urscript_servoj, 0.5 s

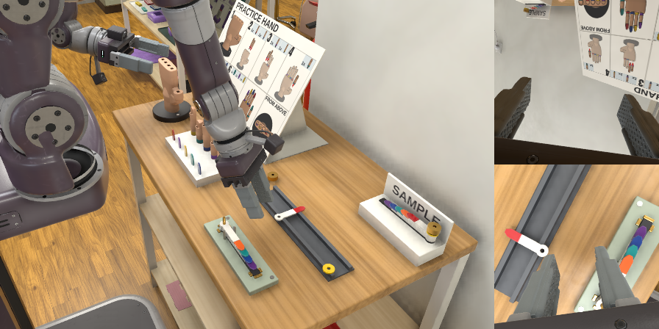R joints -4 4 62 100 95 -19 139, 384 -236 86, 24 -30 -92, -79 -62 0, 40. L joints 50 14 51 125 -89 -79 -9, 342 184 227, 74 -64 -18, 65 76 -3, 94. Torso joints 690. Base. Camera 44 -811 668, 38 71 -59, 88 -47 0
servoj([-0.0723, 0.0636, 1.0783, 1.7440, 1.6536, -0.3254, 2.4223]) # right
rq_move(146) # right
servoj([0.8768, 0.2433, 0.8986, 2.1894, -1.5563, -1.3856, -0.1593]) # left
rq_move(0) # left
set_torso([0.690])
set_base([0.000, 0.000, 0.0000])

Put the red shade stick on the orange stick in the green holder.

servoj([-0.0048, 0.0979, 1.0745, 1.6593, 1.4230, -0.1966, 2.2179]) # right
set_base([0.000, 0.000, 0.0005])
